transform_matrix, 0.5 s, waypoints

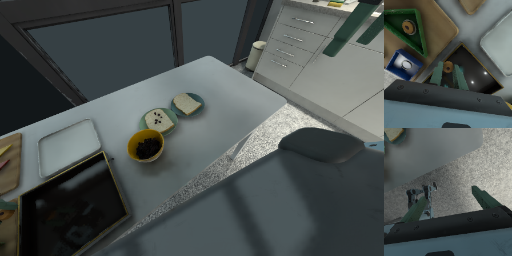R 323 -447 332, 0 0 -100, 0 -100 0, 110. L 426 363 77, 1 0 -100, 65 -76 1, 24. Base. Camera 212 -33 440, 52 -26 -81, -45 -89 0
right matrix: 1.000 0.000 0.000 0.323 0.000 -1.000 0.001 -0.447 0.000 -0.001 -1.000 0.332; gripper: 0.110
left matrix: 0.763 0.646 0.011 0.426 0.646 -0.763 -0.004 0.363 0.006 0.010 -1.000 0.077; gripper: 0.024
base: 0.000 0.000 0.000

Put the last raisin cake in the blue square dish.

right matrix: 1.000 0.000 0.000 0.323 0.000 -1.000 0.000 -0.447 0.000 0.000 -1.000 0.332
left matrix: 0.764 0.646 0.003 0.320 0.646 -0.764 0.000 0.415 0.002 0.002 -1.000 0.073; gripper: 0.022
